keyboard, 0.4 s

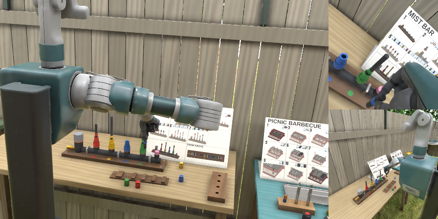R -54 571 1365, 0 100 3, 22 -3 97, 0, tips 15 38 124, 16 58 125, 7 45 62, -10 42 56, -22 42 51. Base. Camera 745, 2 30 95, 100 -5 0

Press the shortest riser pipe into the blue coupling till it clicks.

> a74 r10 w11
